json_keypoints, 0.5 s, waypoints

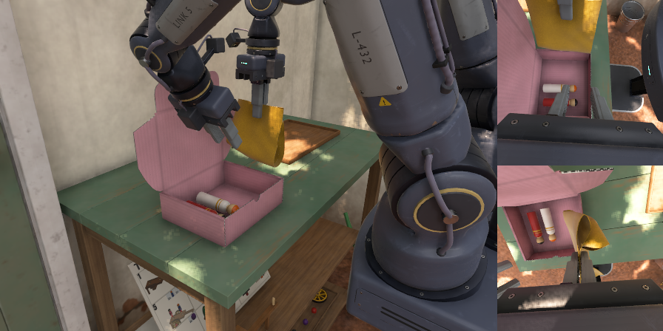R 454 35 209, 0 5 -100, 0 -100 -5, 3. L 420 179 196, 0 -58 -82, -100 0 0, 34. Base. Camera -13 644 427, 58 -71 -41, -77 -63 0
{"right": {"points": [453.9, 29.3, 328.9, 454.1, 47.1, 209.7, 454.2, 23.7, 208.5]}, "left": {"points": [419.9, 247.7, 293.9, 392.8, 178.6, 195.8, 447.0, 178.7, 195.7]}, "base": [0.0, 0.0, 0.000]}

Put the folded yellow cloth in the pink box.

{"right": {"points": [454.5, 28.0, 328.8, 454.7, 47.3, 209.7, 454.7, 21.4, 208.3]}, "left": {"points": [420.3, 246.9, 294.0, 393.1, 178.0, 195.8, 447.3, 178.1, 195.7]}, "base": [-12.1, 97.2, 0.063]}
